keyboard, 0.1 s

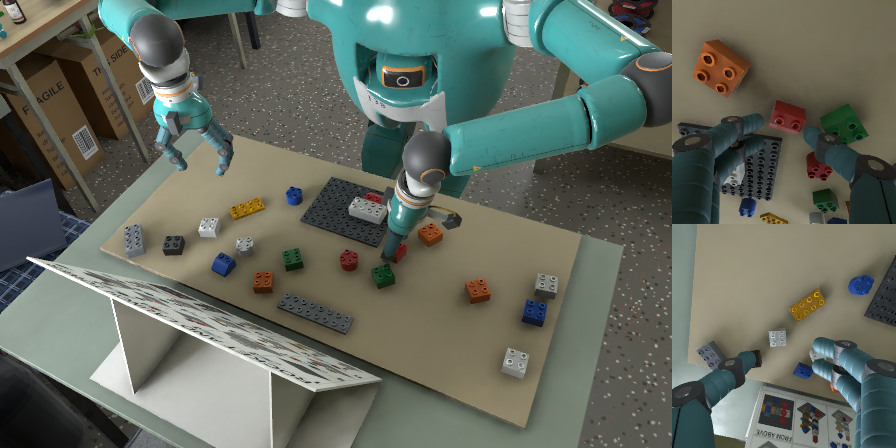R -286 626 713, 0 100 0, 99 0 -12, 54, tips 0 -36 146, 12 35 146, -12 35 146. L 38 743 610, -20 97 16, -39 7 -92, 37, tips 0 27 146, 12 -27 147, -12 -27 147. Base. Camera 784, -6 75 66, 100 8 0

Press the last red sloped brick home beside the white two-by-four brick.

L> f3 x1
